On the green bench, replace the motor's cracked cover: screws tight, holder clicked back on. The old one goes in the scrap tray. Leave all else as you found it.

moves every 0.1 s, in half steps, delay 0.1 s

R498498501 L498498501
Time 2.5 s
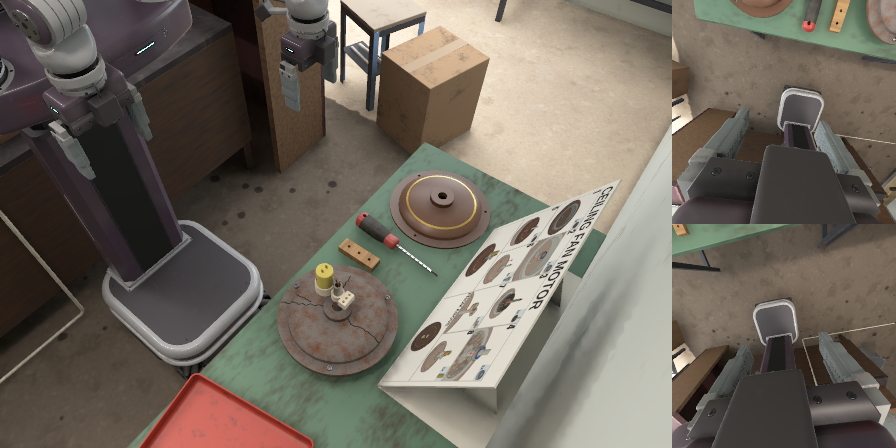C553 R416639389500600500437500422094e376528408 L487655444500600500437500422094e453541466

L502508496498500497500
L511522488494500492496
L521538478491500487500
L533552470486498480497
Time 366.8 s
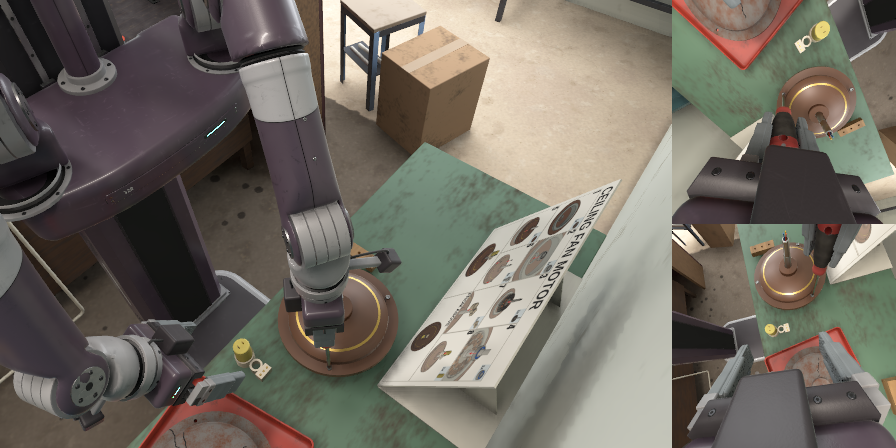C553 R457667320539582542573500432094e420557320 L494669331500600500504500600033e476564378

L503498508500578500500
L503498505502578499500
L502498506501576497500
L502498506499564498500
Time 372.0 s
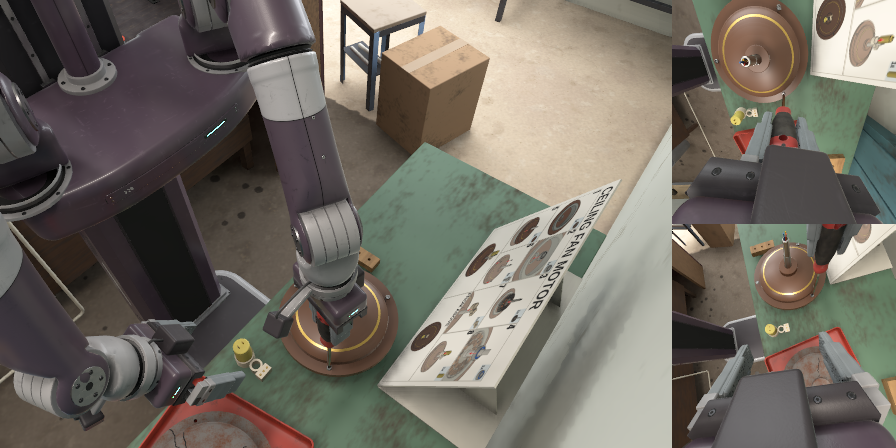C553 R457667320539582542573500432094e420557320 L497669331501600500560500420033e478564379

L500504500500556500500
L502504499500572500500
L499504498500580500500
L499504498500580500500
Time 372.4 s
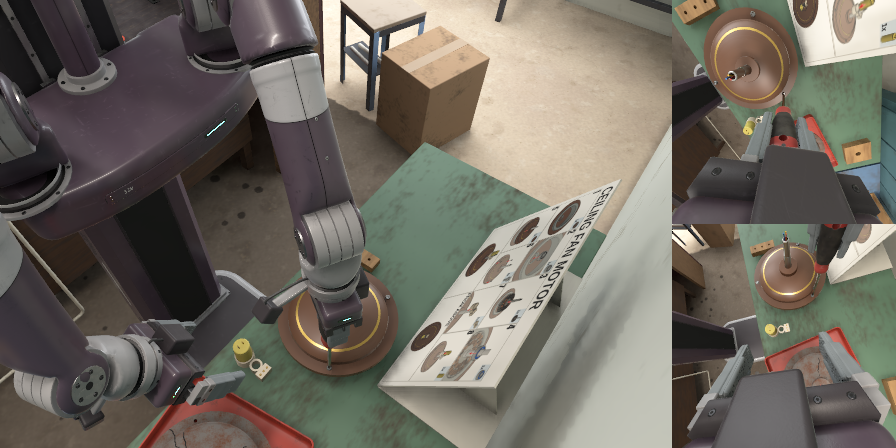C553 R457667320539582542573500432094e420557320 L498669331500600500521500402033e478565378

L499504498500580500500
L500504500498582501500
L498504501498582501500
L497504499500580500500
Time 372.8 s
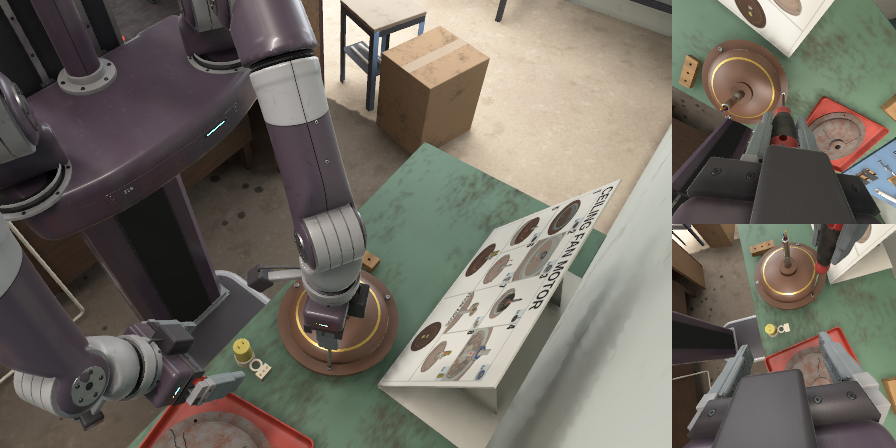C553 R457667320539582542573500432094e420557320 L497669330500600500463500407033e478565378

L497504499500580500500
L497504499500582500500
L496504501500582500500
L494504502499580498500
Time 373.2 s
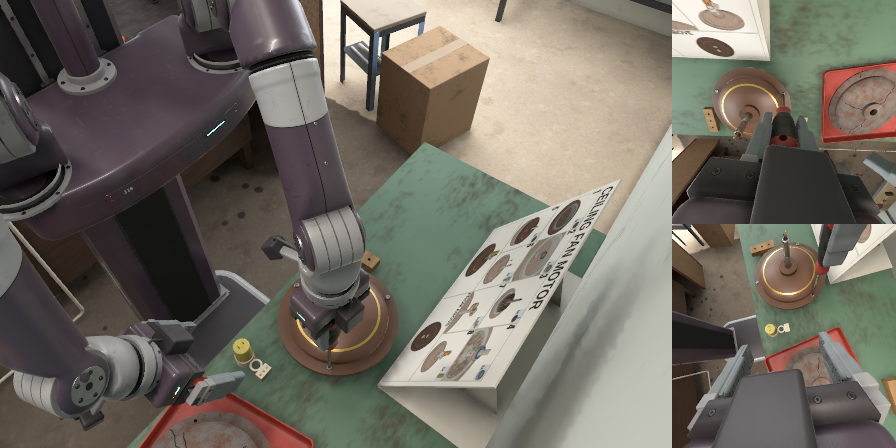C553 R457667320539582542573500432094e420557320 L497669329500600500418500443033e477566377

L497504502498580501500
L494502502500582500500
L495504503500582500500
L493504505500580500500
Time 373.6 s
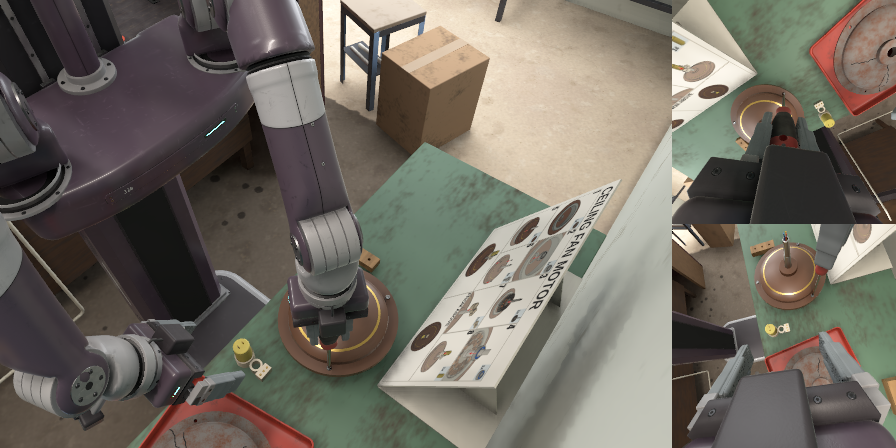C553 R457667320539582542573500432094e420557320 L496669329500600500400500499033e477566377

L496504508498580501500
L493504507500582500500
L495504506500582500500
L496504508500580500500
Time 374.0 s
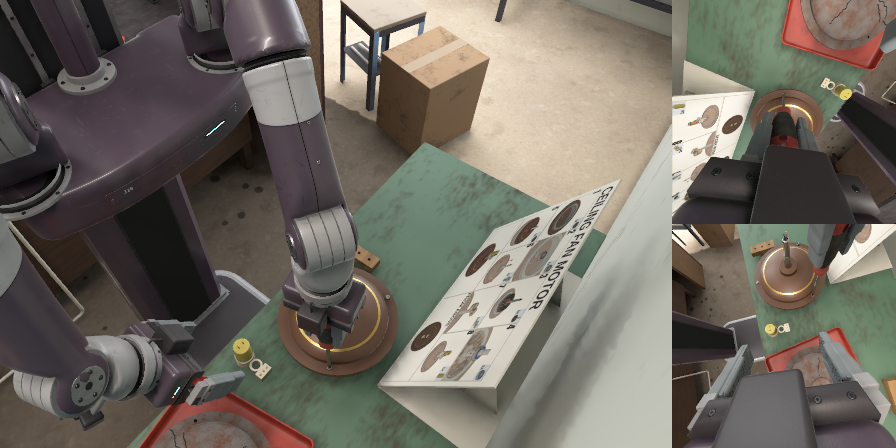C553 R457667320539582542573500432094e420557320 L495669329501600500416501554033e476565378

L497504507501580502500
L496504508500582500500
L496504508500582500500
L497504509500580500500
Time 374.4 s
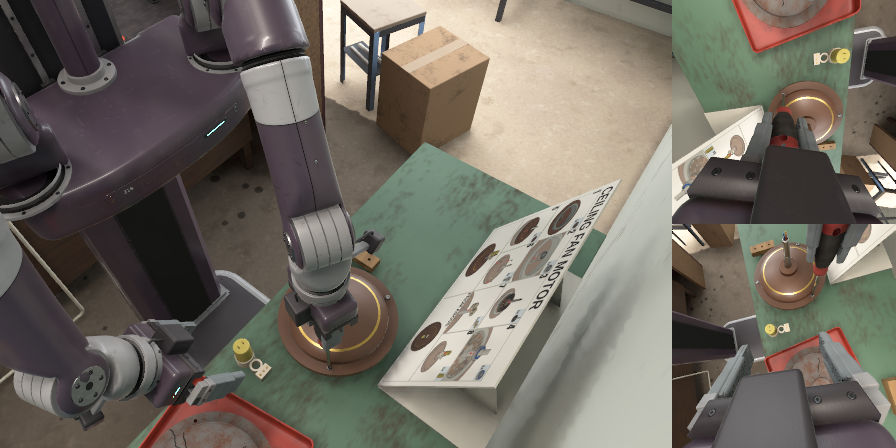C553 R457667320539582542573500432094e420557320 L494669330500600499460501592033e476564378

L500504507501580502500
L500502507501582502500
L500502507500582500500
L500502507500582500500
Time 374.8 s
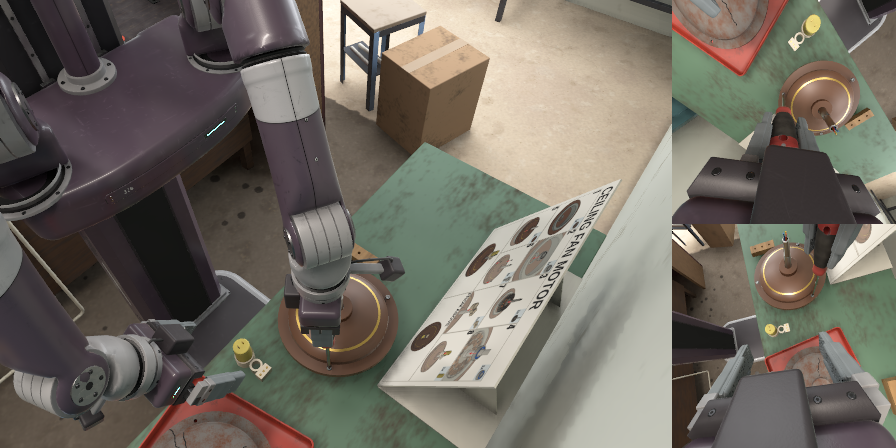C553 R457667320539582542573500432094e420557320 L494669331500600500518500598033e476564379

L502502506500580500500
L502502506500578500500
L502502506500564500500
L501502504500548500500
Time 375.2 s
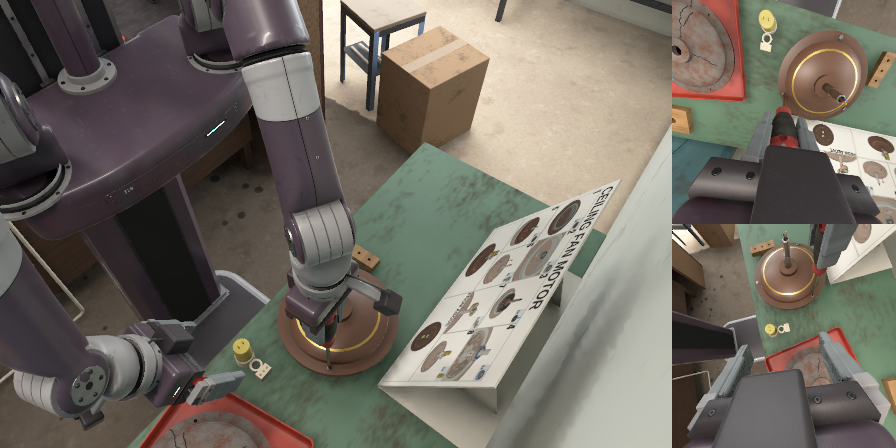C553 R457667320539582542573500432094e420557320 L495669332500600500568500573033e476564379

L501498504500526500500
L498494504
L499492503
L499490503
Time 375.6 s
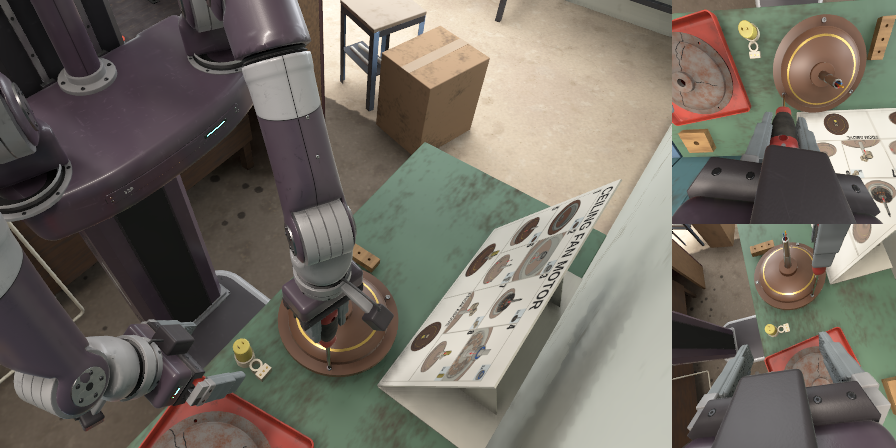C553 R457667320539582542573500432094e420557320 L495669332500600500579500562033e476563379

L499492503
hold
hold
L501498502
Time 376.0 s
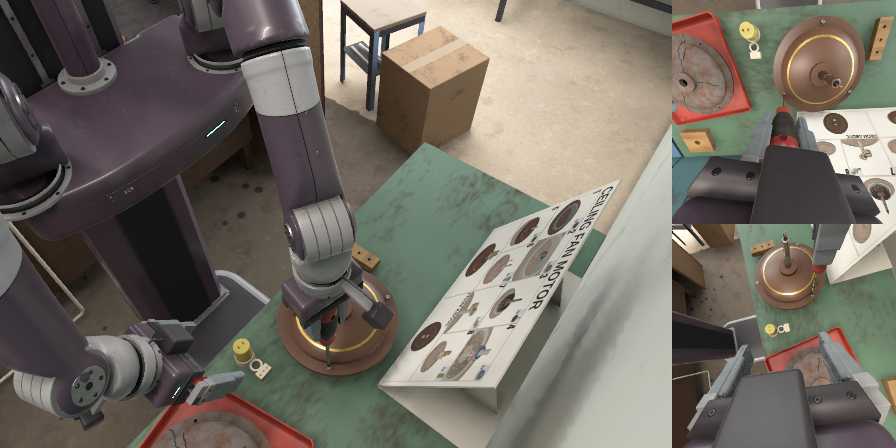C553 R457667320539582542573500432094e420557320 L495668332500600500579500562033e476563379

L502498503498498501500
L502498503498484501500
L498496501500466500500
L497498502500446500500
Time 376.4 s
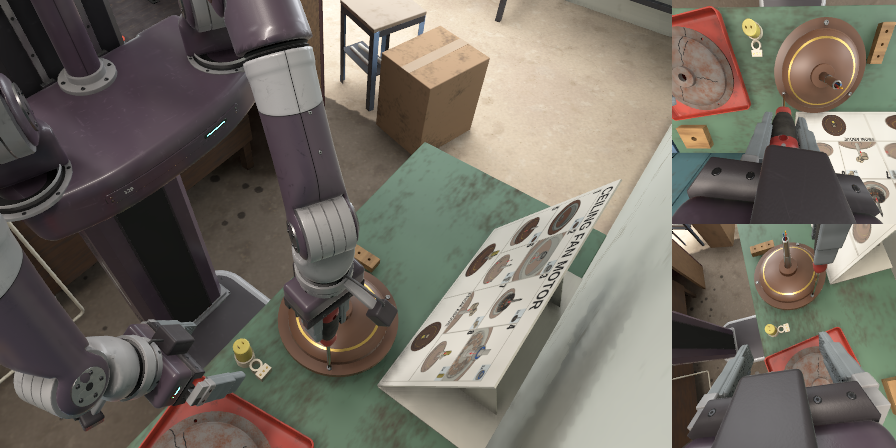C553 R457667320539582542573500432094e420557320 L495668332500600500571500571033e476563379

L496498501500430500500
L497498499500422500500
L497498499500422500500
L499498498500422500500
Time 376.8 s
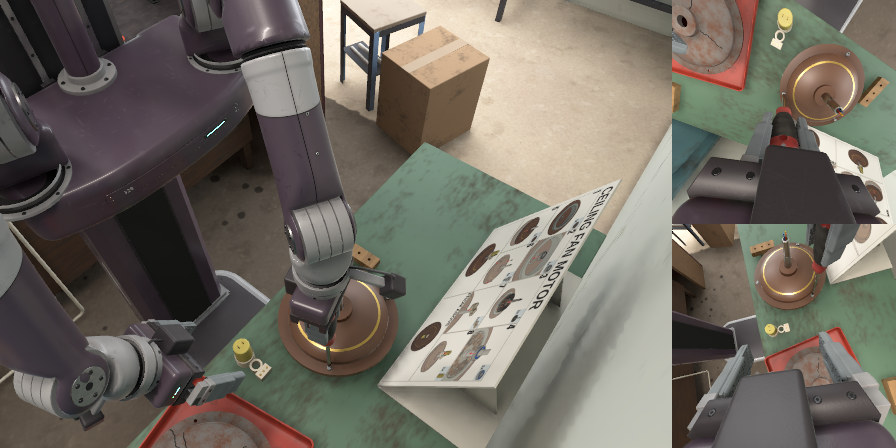C553 R457667320539582542573500432094e420557320 L494668331500600500524500597033e476563379

L499498498500422500500
L499498498500420500500
L499498498500420500500
L499498498500420500500
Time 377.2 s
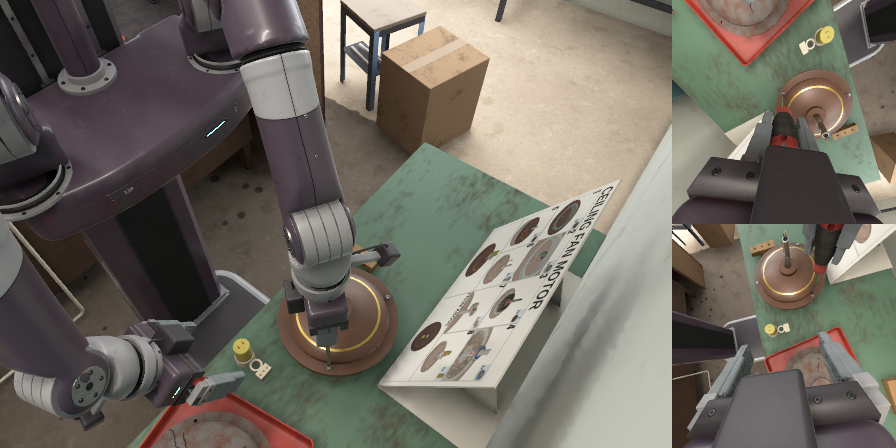C553 R457667320539582542573500432094e420557320 L494668330500600500466500594033e476564379

L500498500500422500500
L502498499500422500500
L502498499500420500500
L503498501500420500500
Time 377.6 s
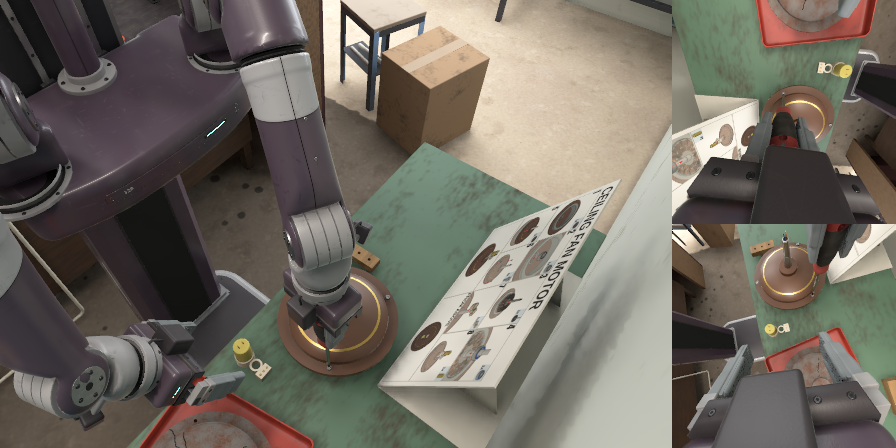C553 R457667320539582542573500432094e420557320 L495668329500600500419500559033e476564378

L503498501500422500500
L504498499500422500500
L506496501500420500500
L505496504498420501500
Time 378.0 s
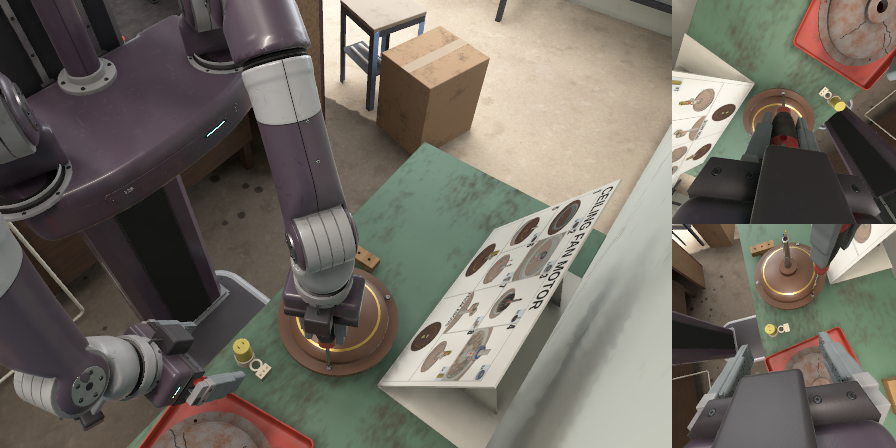C553 R457667320539582542573500432094e420557320 L496668329500600500400500504033e476565378

L506498505498420501500
L503498505500420500500
L503498505500422500500
L502498503500422500500
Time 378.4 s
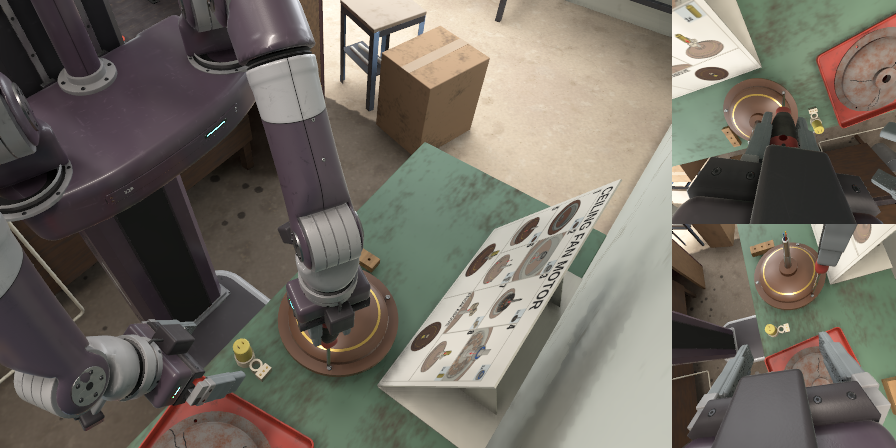C553 R457667320539582542573500432094e420557320 L497668329500600500414500448033e477565378

L503498505500420500500
L503496505500420500500
L503496505500420500500
L502498506500422500500
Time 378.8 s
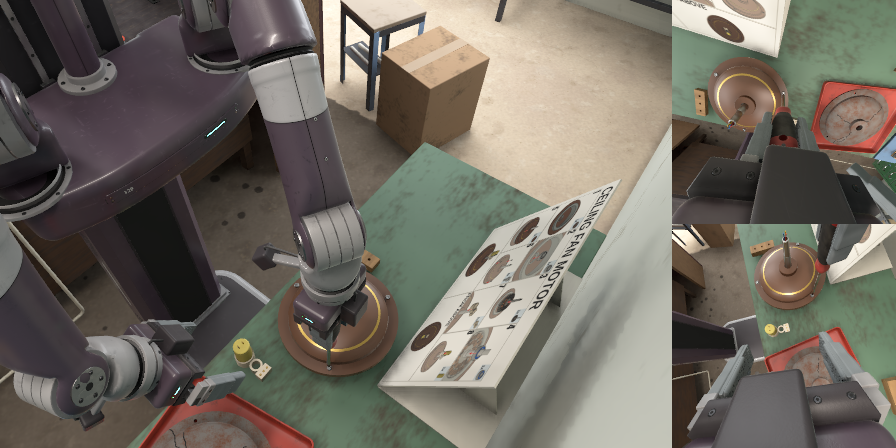C553 R457667320539582542573500432094e420557320 L497668330500600500458500409033e477565378

L500498507500422500500
L498498508499420498500
L498498508499420498500
L498498508500422500500
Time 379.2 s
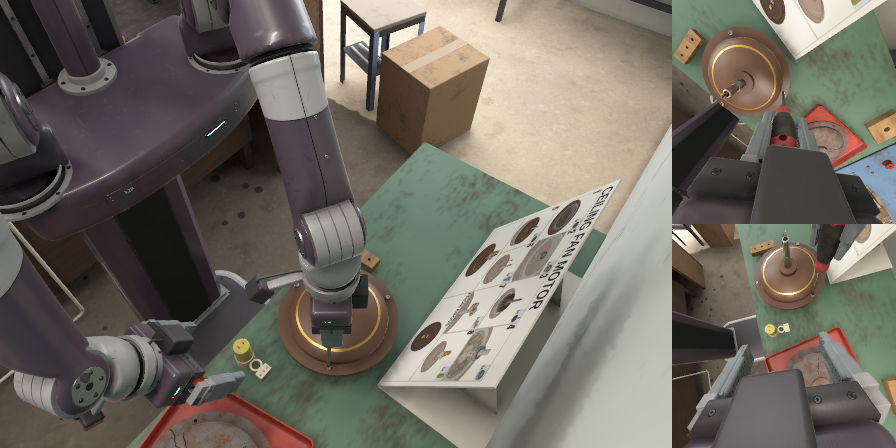C553 R457667320539582542573500432094e420557320 L497668331500600500516500401033e477564379

L500498510498424501500
L501498509498436501500
L499498506500454500500
L499502503500476500500
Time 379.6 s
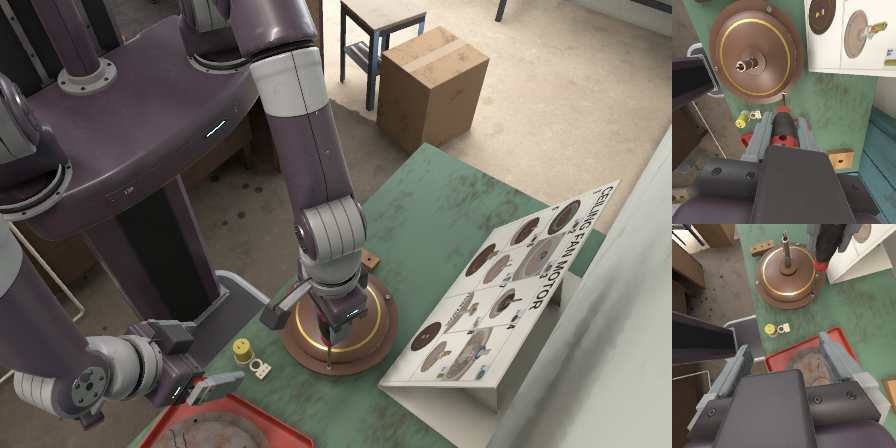C553 R457667320539582542573500432094e420557320 L497668332500600500558500419033e477563379

L499506503
L501506504
L501504502500502500500
L501502502500516500500
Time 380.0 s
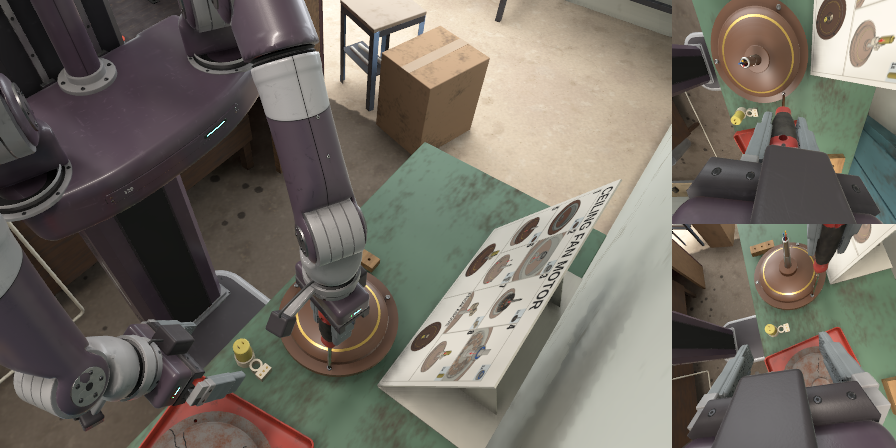C553 R457667320539582542573500432094e420557320 L497669332500600500561500421033e478564379

L499502503499534498500
L501502502499556498500
L502502499500572500500
L502502499500578500500
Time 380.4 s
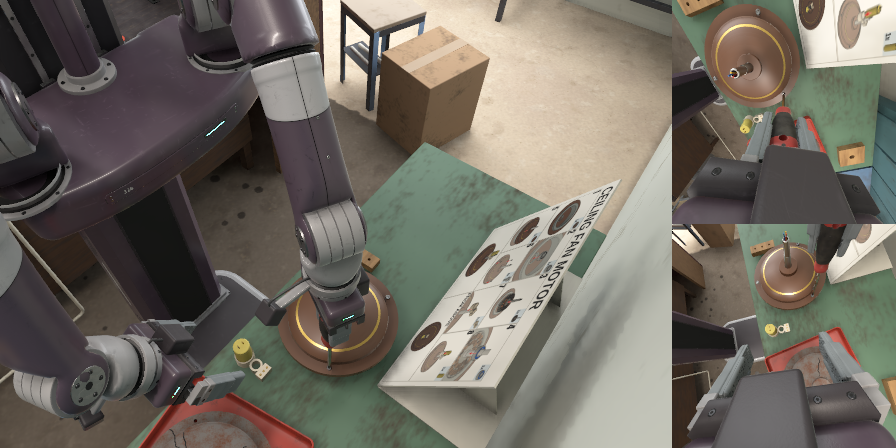C553 R457667320539582542573500432094e420557320 L498669331500600500528500404033e478565379

L501502497500580500500
L497502499499582498500
L497502499499582498500
L497502499499580498500
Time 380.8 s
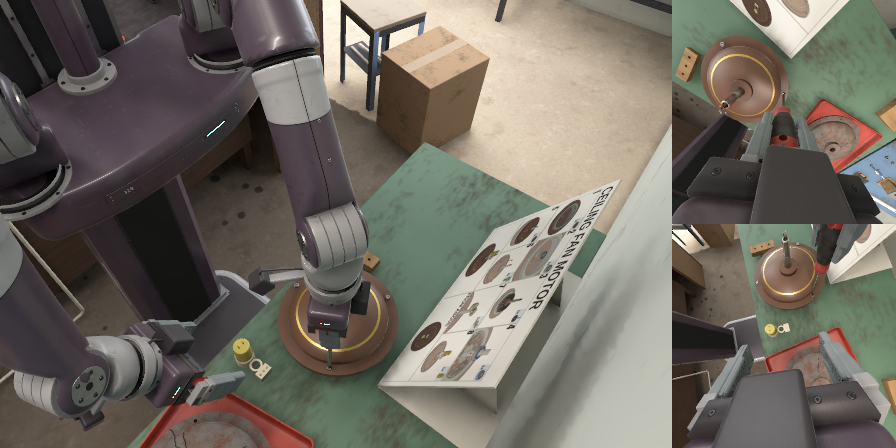C553 R457667320539582542573500432094e420557320 L498669330500600499470499405033e478565378

L497502499500580500500
L497502499500582500500
L496500501500582500500
L496500501500580500500
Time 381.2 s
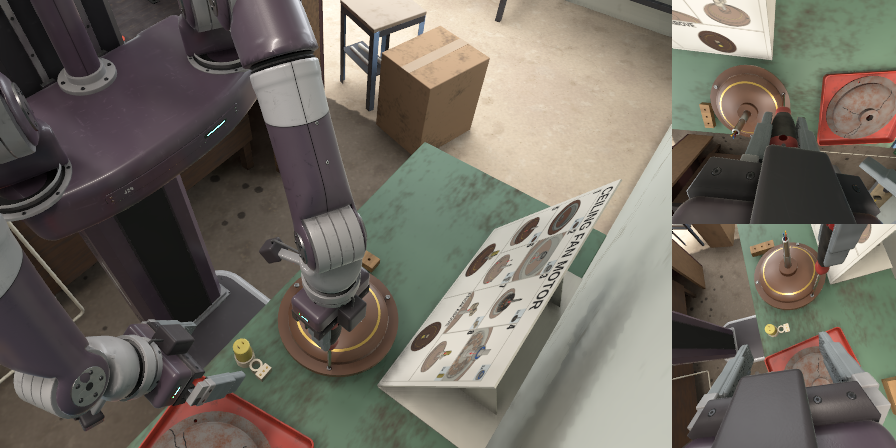C553 R457667320539582542573500432094e420557320 L497669329500600500422500438033e477566378

R499498503 L496500501500580500500
L497500502500580500500
L493500505499580498500
L493500505499580498500
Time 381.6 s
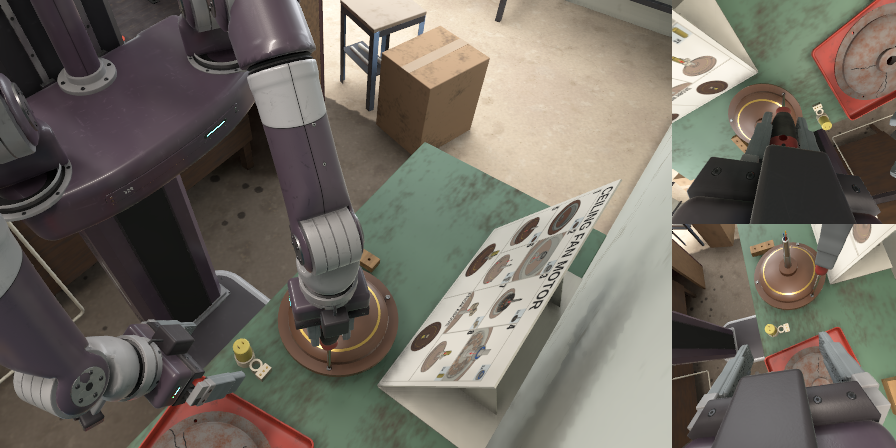C553 R457667320539582542573500432094e420557320 L496669329500600499400500492033e477565378

L496500501502580499500
L495500503502578499500
L496500505500578500500
L496500505500580500500
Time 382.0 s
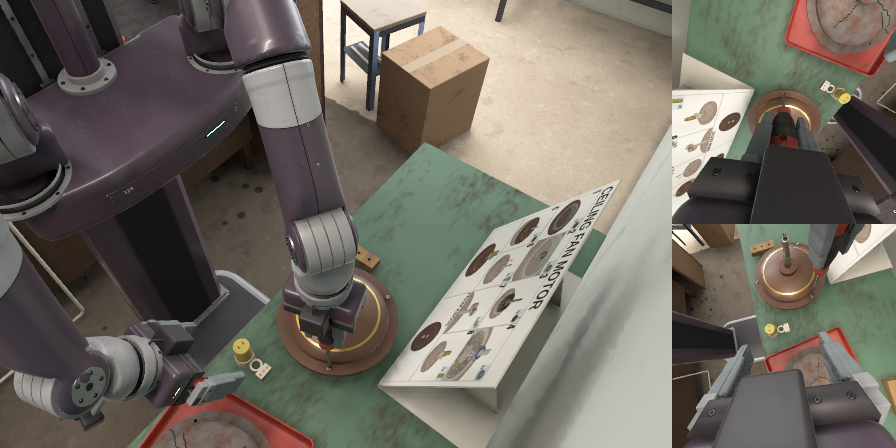C553 R457667320539582542573500432094e420557320 L495669329500600500413500548033e476565378

L497500507500580500500
L497500509499580498500
L497500509499578498500
L499500506502578499500
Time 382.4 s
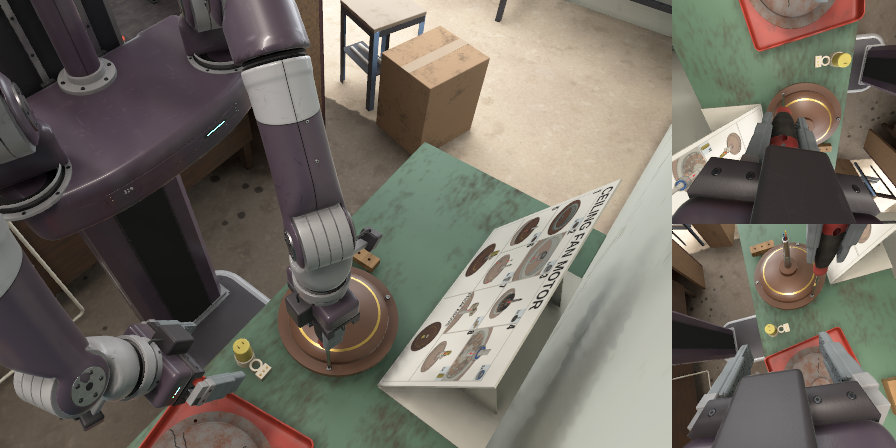C553 R457667320539582542573500432094e420557320 L494669330500600499454501589033e476564378

L500500507502580499500
L501500509500580500500
L500500510499578498500
L497500507501578497500
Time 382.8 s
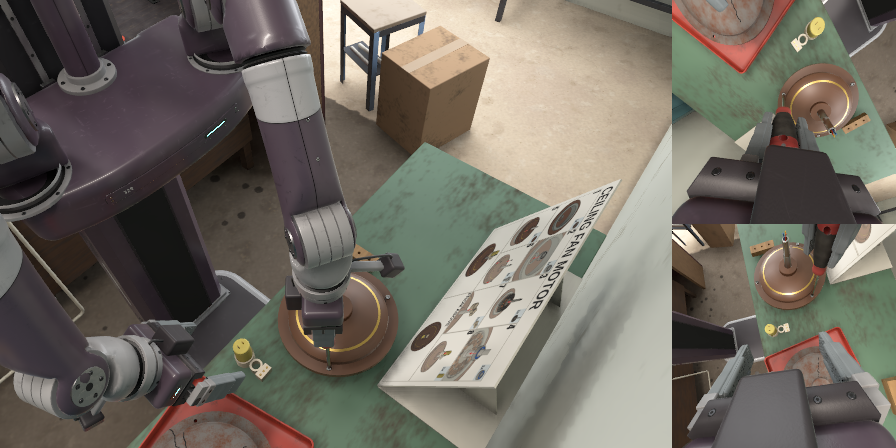C553 R457667320539582542573500432094e420557320 L494669331500600499511501599033e476564379

L501500504502580499500
L505500507500580500500
L505500507500576500500
L502500506499562498500
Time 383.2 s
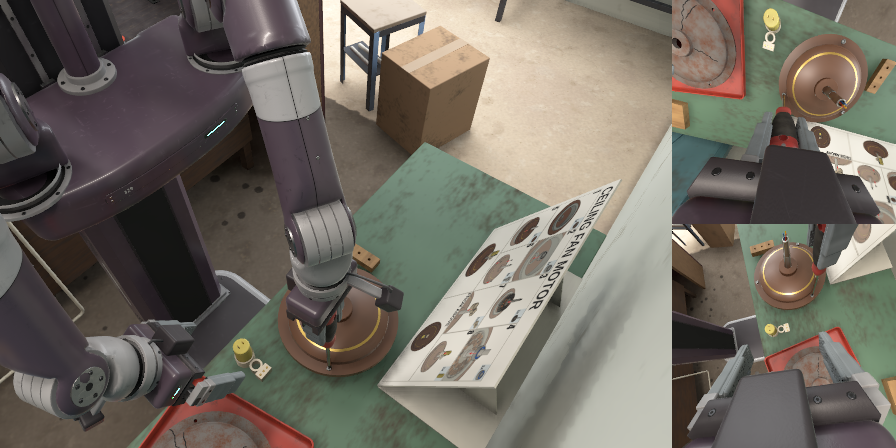C553 R457667320539582542573500432094e420557320 L495669332500600500564500577033e476564379

L505500504500546500500
L504496502500524500500
L501492502
L499488503
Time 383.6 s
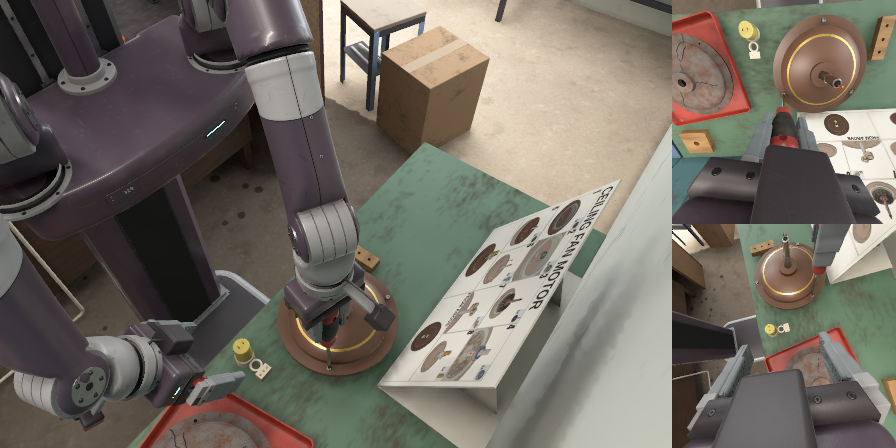C553 R457667320539582542573500432094e420557320 L495669332499600500579500561033e477564379

L499488503499500498500
L499492503
hold
hold
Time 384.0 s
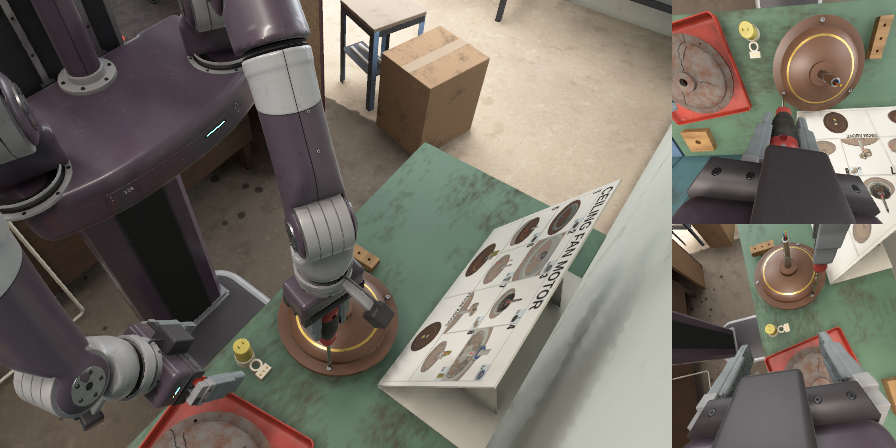C553 R457667320539582542573500432094e420557320 L495668332500600500579500561033e476563380

hold
L499498503500484500500
L497498502500464500500
L496498501500444500500
L497496499500430500500
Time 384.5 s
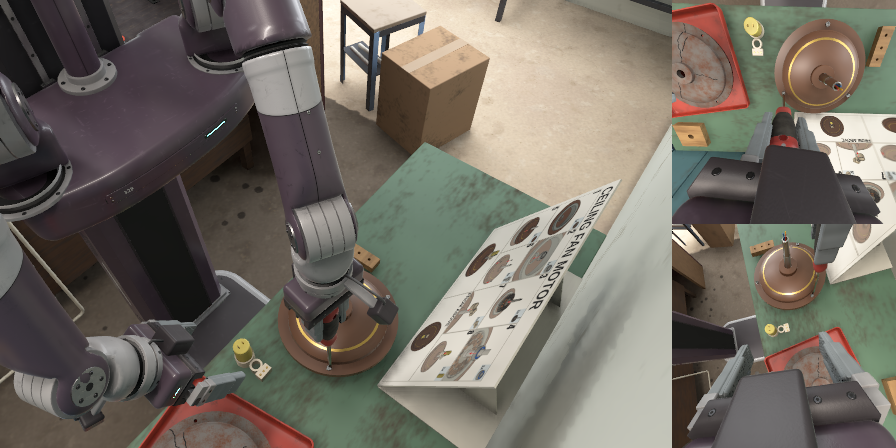C553 R457667320539582542573500432094e420557320 L495668332500600500567500574033e476563379

L497496499500424500500
L499498498500422500500
L499498498500420500500
L499498498500420500500
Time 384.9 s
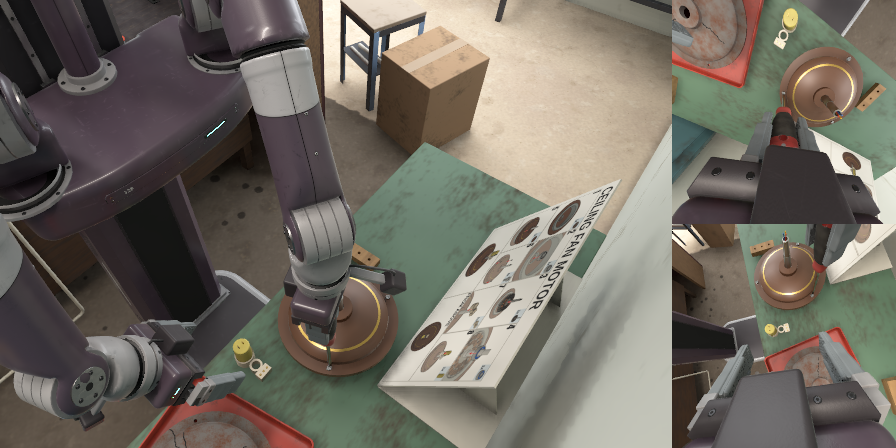C553 R457667320539582542573500432094e420557320 L495668331500600500517500599033e476563379

L499498498500422500500
L499498498500422500500
L500498500500420500500
L503498501500420500500
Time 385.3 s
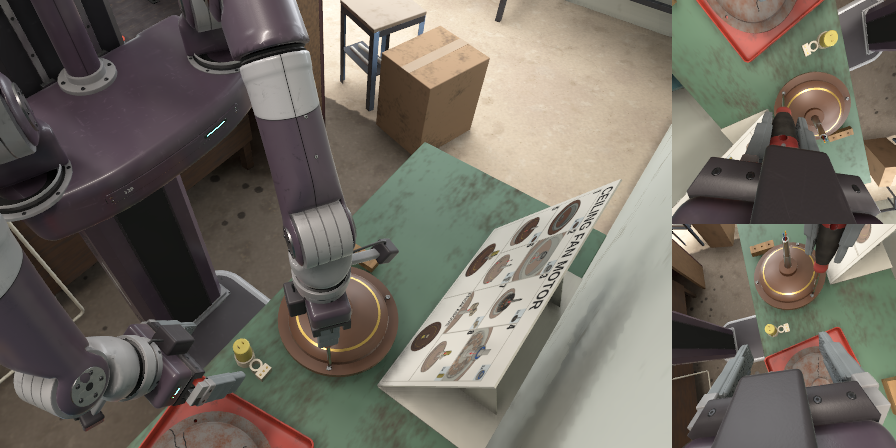C553 R457667320539582542573500432094e420557320 L494667330500600500459500591033e476564378

L504498499500420500500
L503498498500422500500
L500498500499422498500
L501498502499420498500
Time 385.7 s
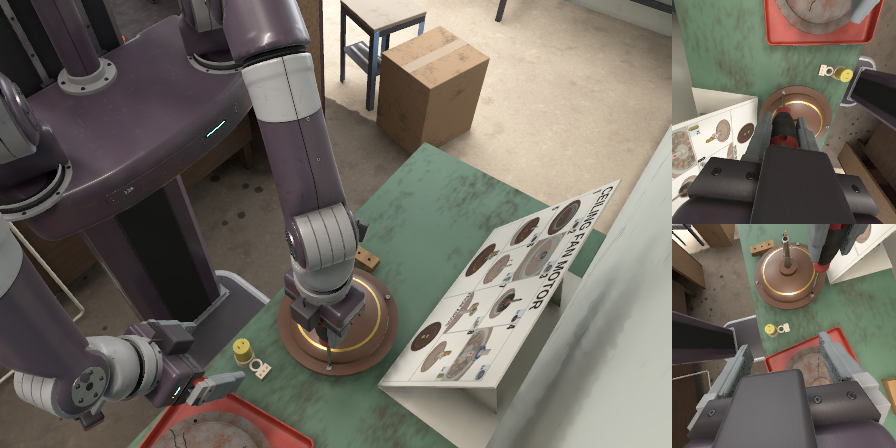C553 R457667320539582542573500432094e420557320 L495668329500600500415500553033e476564378

L505498504498420501500
L505498504498420501500
L503498501500420500500
L504498502500422500500
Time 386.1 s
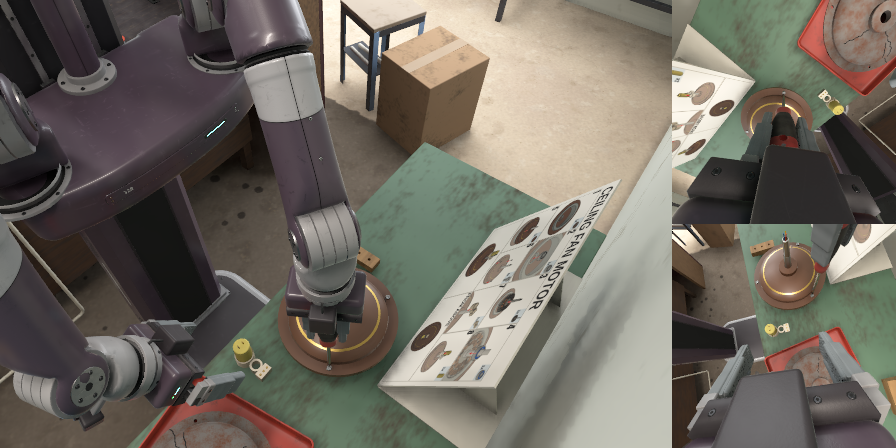C553 R457667320539582542573500432094e420557320 L496668329500600500400500497033e477565378

L504498502500422500500
L505496504500420500500
L505496504500420500500
L505498507498422501500
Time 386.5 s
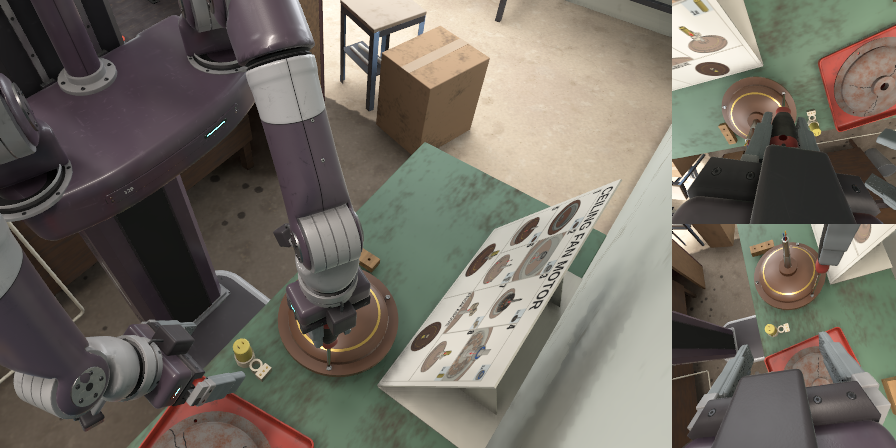C553 R457667320539582542573500432094e420557320 L497668329500600500419500442033e477565378

L504498509498422501500
L502498506500420500500
L502498506500420500500
L500498507500422500500
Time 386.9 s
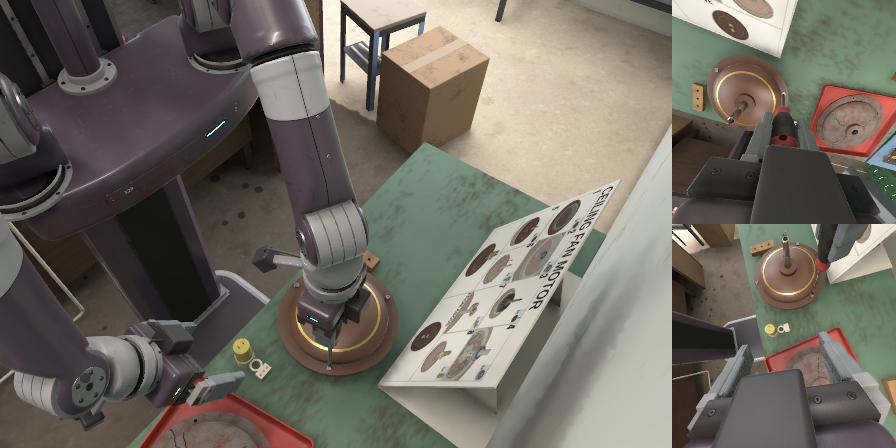C553 R457667320539582542573500432094e420557320 L498668330500600500465500406033e478565379

L500496507500422500500
L499496506500420500500
L499498506500420500500
L500498507500424500500
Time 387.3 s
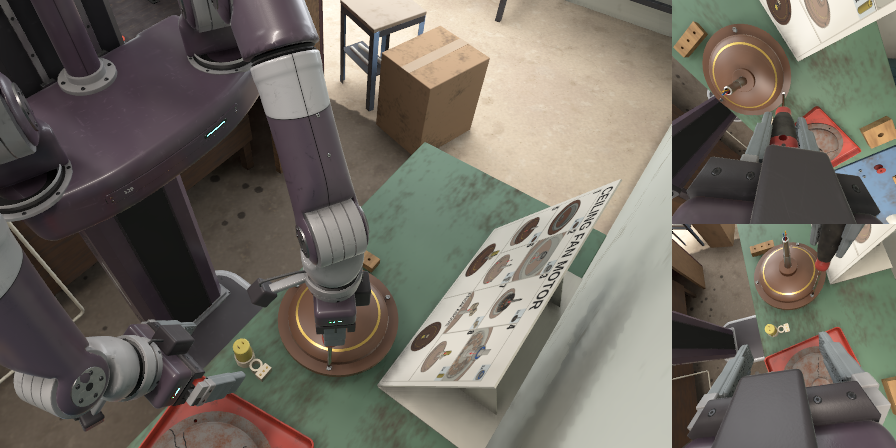C553 R457667320539582542573500432094e420557320 L498667331500600500523500403033e478564379

L500498507500438500500
L496498508499454498500
L495504506499476498500
L498508504500492500500
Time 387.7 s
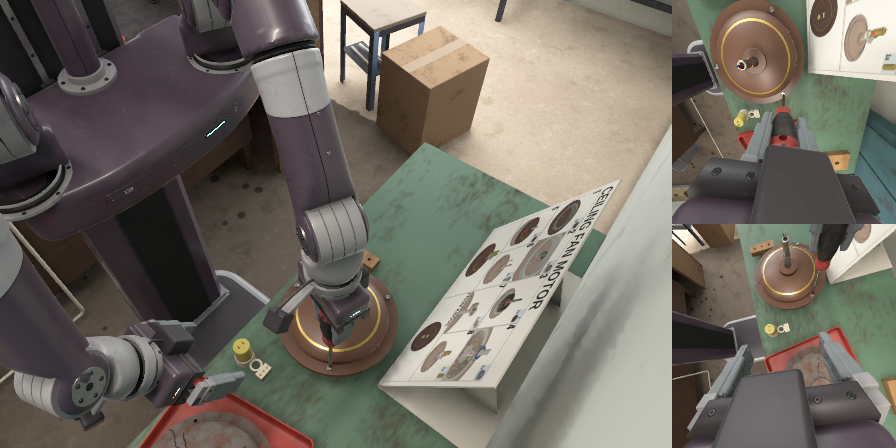C553 R457667320539582542573500432094e420557320 L497668331500600500560500420033e477564379

L499508503
L501506504498504501500
L501504502498532501500
L502504499500556500500
